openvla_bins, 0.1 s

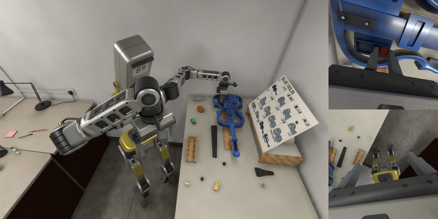R -23 111 538, 9 75 66, -83 42 -37, 110. L 450 -75 1276, 8 75 66, -18 66 -73, 22. Base. Camera 931, -9 -75 -66

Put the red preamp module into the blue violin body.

128 128 128 128 128 128 255 127 128 128 128 128 128 50 128 128 128
